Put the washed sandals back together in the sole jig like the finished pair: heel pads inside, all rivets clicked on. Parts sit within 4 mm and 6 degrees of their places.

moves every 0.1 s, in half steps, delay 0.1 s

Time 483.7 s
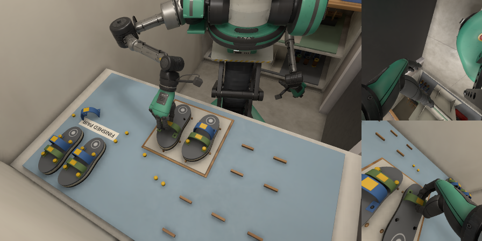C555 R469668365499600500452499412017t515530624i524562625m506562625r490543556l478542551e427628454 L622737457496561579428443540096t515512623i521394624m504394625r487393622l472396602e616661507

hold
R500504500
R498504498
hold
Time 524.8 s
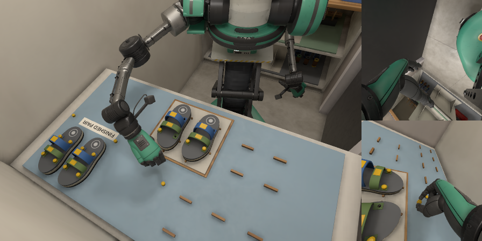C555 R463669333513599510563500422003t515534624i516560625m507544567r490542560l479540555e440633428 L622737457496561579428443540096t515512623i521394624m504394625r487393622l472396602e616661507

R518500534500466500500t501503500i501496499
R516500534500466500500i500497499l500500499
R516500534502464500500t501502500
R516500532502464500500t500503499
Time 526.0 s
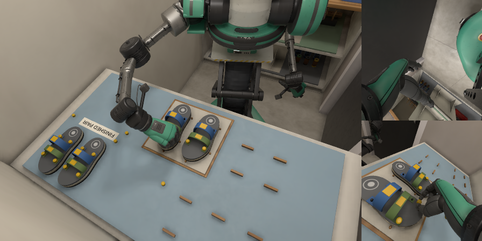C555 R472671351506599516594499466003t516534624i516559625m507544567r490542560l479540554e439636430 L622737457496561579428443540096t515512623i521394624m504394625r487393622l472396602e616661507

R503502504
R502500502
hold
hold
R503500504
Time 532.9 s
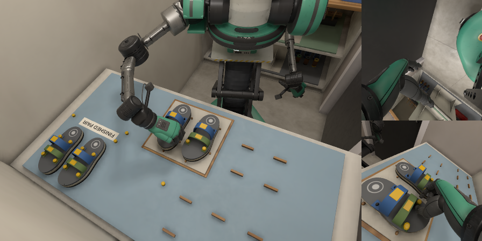C555 R475674355506599516594499466013t515527624i515566625m506544573r490540566l479539560e437636434 L622737457496561579428443540096t515512623i521394624m504394625r487393622l472396602e616661507

R500496500
R498492500m500499501
R498486498
R497480496
R495480487498506502500
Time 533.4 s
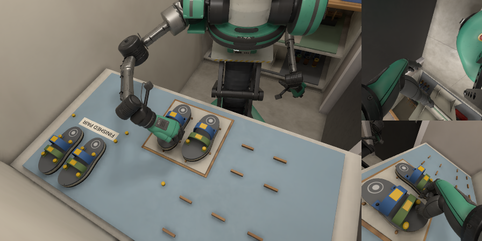C555 R474672354506599516594499466012t515527624i515566625m506543574r490540566l479539560e437636433 L622737457496561579428443540096t515512623i521394624m504394625r487393622l472396602e616661507

R495484477491516505500
R494486469487522509500
R492488465485526510500
R491490461483528510500
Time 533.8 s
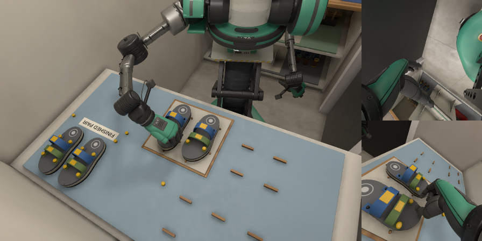C555 R473669348503600507588501453012t515527624i515566625m506543574r490540566l479539560e436634434 L622737457496561579428443540096t515512623i521394624m504394625r487393622l472396602e616661507

R489492458483528510500
R489494460483528510500
R491498461483526510500
R492502463484526512500e498492500
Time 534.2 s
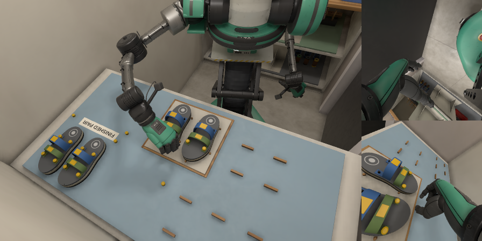C555 R470668338496600495577500436012t515527624i515566625m506543574r490540566l479539560e436634434 L622737457496561579428443540096t515512623i521394624m504394625r487393622l472396602e616661507

R494506463488528515500
R492510465490528517500
R492514467490528515500
R494514465490528515500
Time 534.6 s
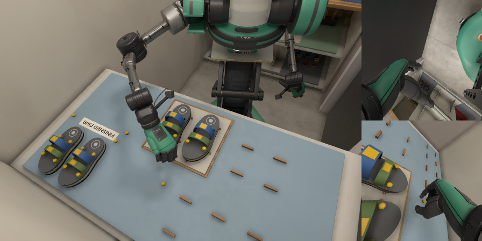C555 R468670330483598490561502421012t515527624i515566625m506543574r490540566l479539560e437633433 L622737457496561579428443540096t515512623i521394624m504394625r487393622l472396602e616661507

R496514463490528517500
R496512463490528517500i500501500
R496512465488528517500
R494512465488528517500
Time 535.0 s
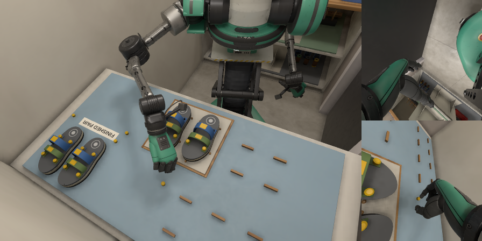C555 R466672323470595488543502410012t515527624i515567625m506543574r490540566l479539560e440634428 L622737457496561579428443540096t515512623i521394624m504394625r487393622l472396602e616661507

R494516465490528515500
R494518469492522513500
R495522475495512509500
R494520481498506504500
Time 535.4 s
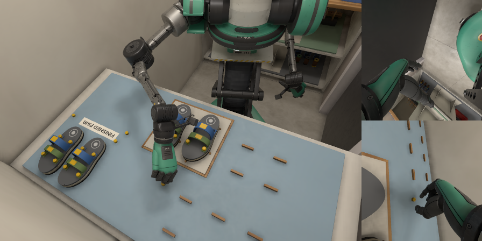C555 R464676316460591488529500404013t515527624i515567625m506543574r490540566l479539560e444635423 L622737457496561579428443540096t515512623i521394624m504394625r487393622l472396602e616661507

R495518487
R499510492
hold
R500500500
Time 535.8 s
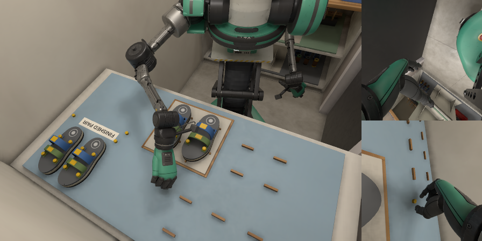C555 R464678314459591488528500404013t515527624i515567625m506543574r490540566l479539560e446636421 L622737457496561579428443540096t515512623i521394624m504394625r487393622l472396602e616661507

hold
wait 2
R500502500
R500508498
R500512498
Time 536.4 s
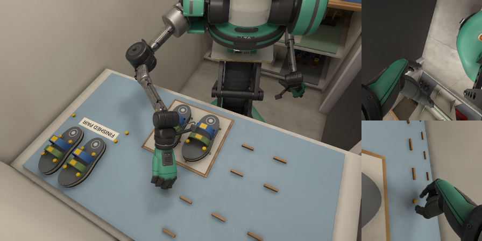C555 R464679314459591488528500404013t515527624i515567625m506543574r490540566l479539560e446637421 L622737457496561579428443540096t515512623i521394624m504394625r487393622l472396602e616661507

R500516498
R500514498
R500514500
R500510500
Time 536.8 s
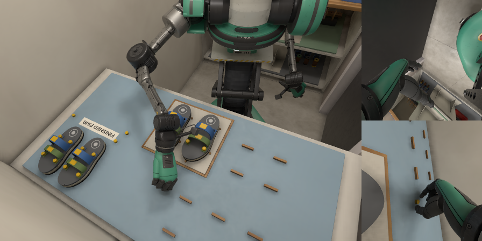C555 R464682313459591488528500404013t515527624i515567625m506543574r490540566l479539560e447638421 L622737457496561579428443540096t515512623i521394624m504394625r487393622l472396602e616661507

R500506500
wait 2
R500502500t500501500i500499500
R500504500t500505499i500496499m500500498r500500499l500500499e498494500
Rm500500497r500500497l500500497
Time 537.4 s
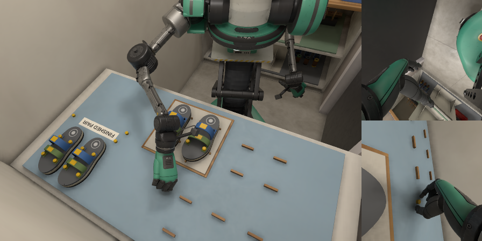C555 R464683313459591488528500404012t515528624i515566625m506543574r490540565l479539560e447638421 L622737457496561579428443540096t515512623i521394624m504394625r487393622l472396602e616661507

Rt501505499i501496499m500500497
Rt501504499i501497499m500500497r500500497l500500497
Rm500500497r500500497
Ri500498500m500500497l500501498
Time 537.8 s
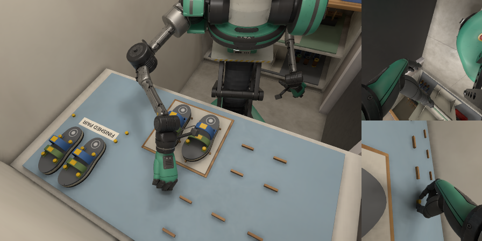C555 R464683313459591488528500404004t515533623i516562624m506543570r490540561l479539556e447637421 L622737457496561579428443540096t515512623i521394624m504394625r487393622l472396602e616661507

Rt501502500i500498500m500500497r500501498l500501498
Ri500497500m500500497r500501498
Rt500502500l500501498
Rt500503500i500497500m500501498r500501498
Ri500496499
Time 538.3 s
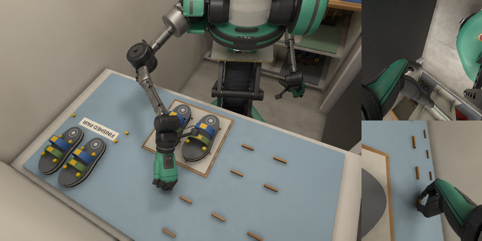C555 R464683313460591488528500404003t515535623i516561624m506544566r490541558l479541553e447637421 L622737457496561579428443540096t515512623i521394624m504394625r487393622l472396602e616661507

Rt501504499
Ri501495499
R498500500
R498492500
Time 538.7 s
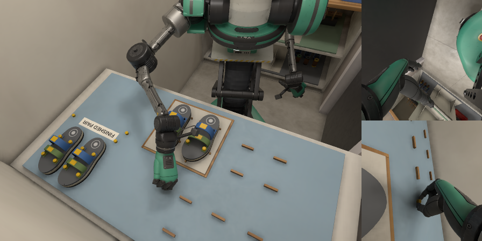C555 R464683313460591488528500404002t515535623i516561625m506544565r490542558l479541553e447637421 L622737457496561579428443540096t515512623i521394624m504394625r487393622l472396602e616661507

R498486500
R498480500t500502500i500498500
R498484500t500501500i500499500m500500501r500500501l500500501
Rt500502500m500500502r500500502
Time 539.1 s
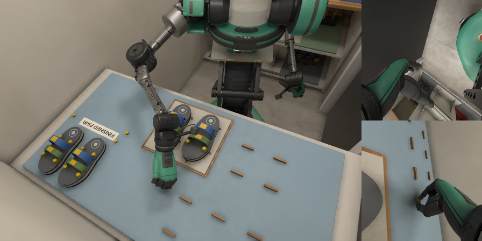C555 R464680313459591488528500404003t515535624i516561625m506544565r490542558l479541553e446636421 L622737457496561579428443540096t515512623i521394624m504394625r487393622l472396602e616661507

Ri500497499
Rm500500502l500499501
Rt500503499
R504492502
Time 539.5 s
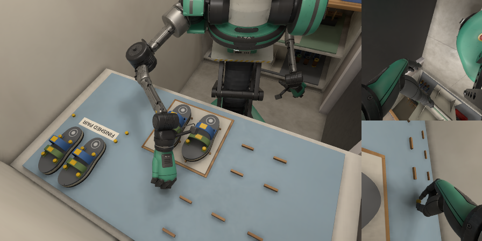C555 R463680313459591488528500404003t515535624i516560625m506544567r490542560l479540554e446636421 L622737457496561579428443540096t515512623i521394624m504394625r487393622l472396602e616661507

R507482505r500499501
R511466509
R516454514
R524450521500496500500
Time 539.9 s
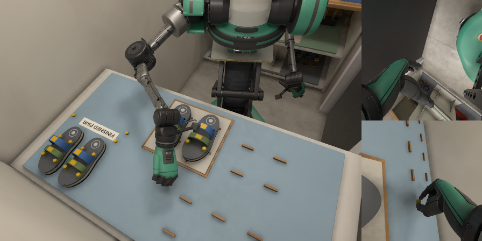C555 R466674315459591488528500404002t515535624i516560625m506544568r490541561l479540554e445634422 L622737457496561579428443540096t515512623i521394624m504394625r487393622l472396602e616661507

R535456528500492500500
R544466535500484500500
R555474545502478500500
R562476552502474500500
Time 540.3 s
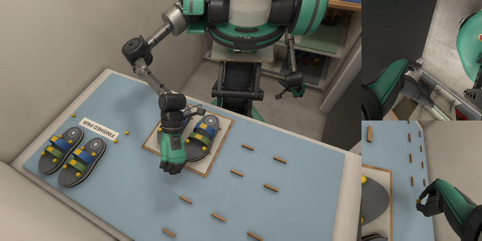C555 R475666323461590483538500408002t515535624i516560625m506544568r490541561l479540554e442633425 L622737457496561579428443540096t515512623i521394624m504394625r487393622l472396602e616661507

R566476556500472500500t500504499i501496499e479490522
R563476560500472500500m500500499r500501499l500501500
R561476560502472500500t500505499i501495499r500501498l500501499
R559476559502474498500m500500498
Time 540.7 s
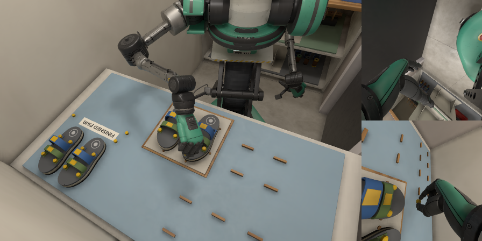C555 R489661335464590475556500417002t515535624i516560625m506544567r490542560l478541554e438631429 L622737457496561579428443540096t515512623i521394624m504394625r487393622l472396602e616661507

R555486559502476498500t500505499r499501498l500500499
R553494559502478500500t500506498i500494498m500500498l500500499
R549498558502480500500
R547500558500480498500r500500499
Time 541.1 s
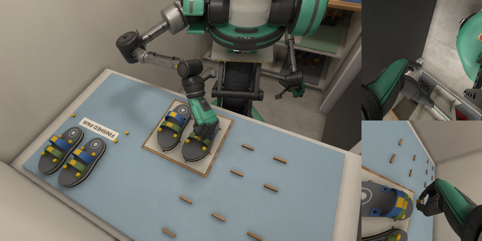C555 R500659347469590470569500428001t515536624i516559625m507544565r489543558l478541553e436631433 L622737457496561579428443540096t515512623i521394624m504394625r487393622l472396602e616661507

R545500558500478498500
R544502554502480500500t500501500i500499500e493494511
R541508547502480500500t500501500i500499500
R532518536500486500500t500498502i500502502m500499510r500498509l501498507
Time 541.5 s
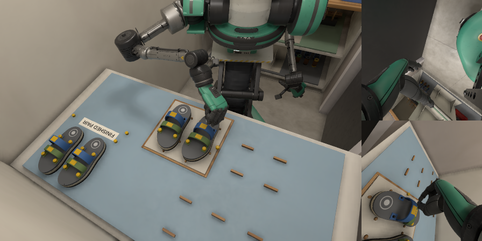C555 R510659358474590466579500439000t515540622i516555624m507544564r490542557l478541552e435631435 L622737457496561579428443540096t515512623i521394624m504394625r487393622l472396602e616661507

R519532522t500499502i500501502
R509534509t500500502i500500502
R502534502t500503500i500496500
R498530498t500504500i500494500
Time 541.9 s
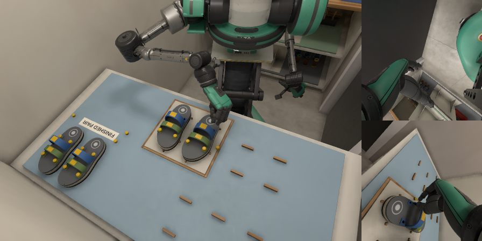C555 R513666361475590465581500441000t515540624i516555626m507543574r490540566l479539559e434633437 L622737457496561579428443540096t515512623i521394624m504394625r487393622l472396602e616661507

R497524496t500504499i500495499m500500499r500500499
R497516496t501508497i502492497m500500497r500500497l500500498
R498510496500498500500t501508497i502492497l500500497
R500506498i501492497m500500497r500500497l501500497
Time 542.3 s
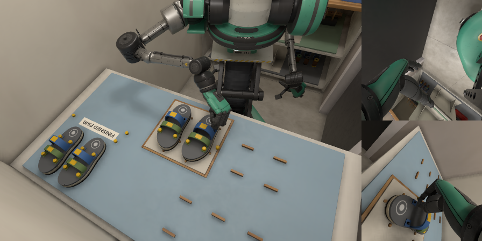C555 R512670360475590465581500441000t515542624i517552625m507543572r490540564l479539558e434635437 L622737457496561579428443540096t515512623i521394624m504394625r487393622l472396602e616661507

Rm500500497r500500497l501500497
Rm500500497r500500497
Rm500500497r500500497l500500498
Rm500500497r500501497l500501498
R500494500500502500500t500506498i501494498r500500499l500501499
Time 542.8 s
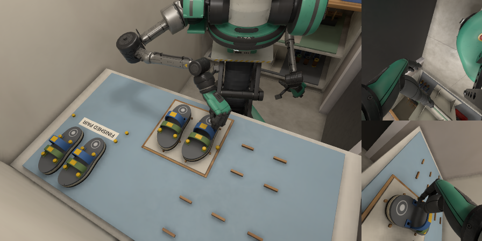C555 R512671360475590465581500442000t515542624i516552625m507543567r490541559l479539554e435635437 L622737457496561579428443540096t515512623i521394624m504394625r487393622l472396602e616661507

R502486500500506500500t500502499i500498499m500500502r500500502l500500502
R506476501500508500500t500495500i499504500m500500506r500499504l500499503
R508466501500512500500t500493500i499506500m500500506
R510464497500518500500m500501505r500500502l500500502
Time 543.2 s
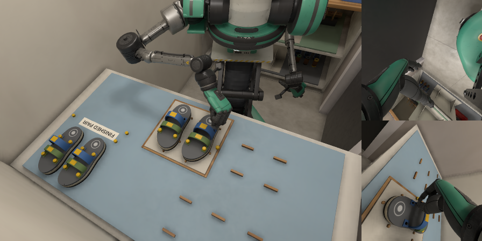C555 R513666361473590467578500437000t515538624i516556625m507543572r490540563l479539556e436634435 L622737457496561579428443540096t515512623i521394624m504394625r487393622l472396602e616661507

R511472493500522500500t500494500i499505500m500500502r500500502l500500502
R512484487500526500500t500495500i499505500r500500502
R512494483500530500500r500500502l500500502
R511498479500534500500t500497500r500500502
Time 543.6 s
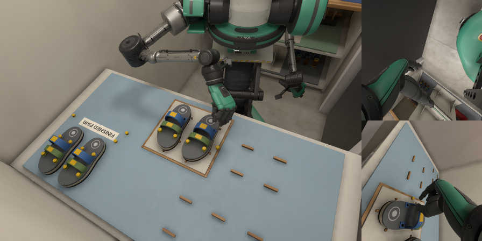C555 R515662358468591472564500423006t515532624i515562625m507543574r490540565l479539558e440634427 L622737457496561579428443540096t515512623i521394624m504394625r487393622l472396602e616661507

R509498479500534500500i500502500e533498456
R511498479500534502500t501498500i500502500e535496458
R511498479500534502500i500502500e539498460
R511498479500532500500t500498500i499503500e539500462
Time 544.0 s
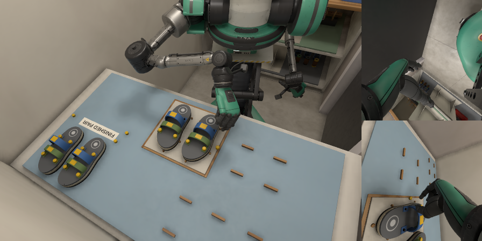C555 R517662354462591482543500410009t515530624i515563625m507543574r490540566l479539559e448634418 L622736457496561579428443540096t515512623i521394624m504394625r487393622l472396602e616661507

R509500479500532500500i500502500
R507500477500534500500t500498500i500503500
R507500475498534502500i500502500
R503506478500532502500
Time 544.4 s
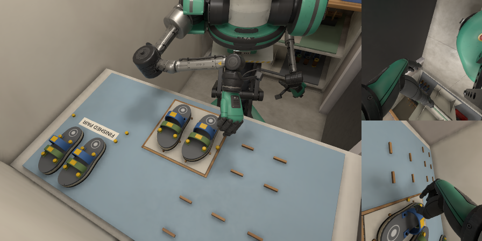C555 R518662350458591492519500402012t515528624i515566625m507543574r490540566l479539559e457635411 L622737457496561579428443540096t515512623i521394624m504394625r487393622l472396602e616661507

R498508484500532500500
R494510485500534500500
R492512483500534500500
R492514485500532500500
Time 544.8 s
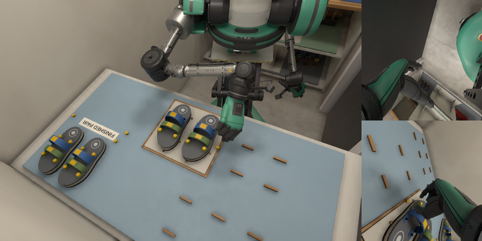C555 R517664346458591503494500400012t515527624i515567625m507543574r490540566l479539559e464636407 L622737457496561579428443540096t515512623i521394624m504394625r487393622l472396602e616661507

R491514487500532502500
R491512489500534502500
R491514487498534500500
R491516489498528500500e521500490
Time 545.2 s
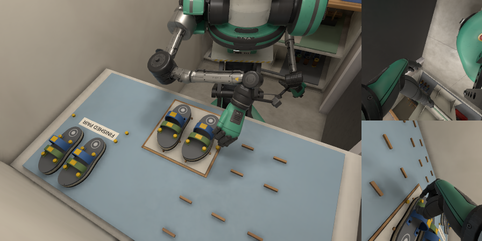C555 R515667344460591513470500405012t515527624i515567625m507543574r490540566l479539559e470637404 L622737457496561579428443540096t515512623i521394624m504394625r487393622l472396602e616661507

R493516491500520500500e515498494
R495516495500514500500
R496518500
R498514500
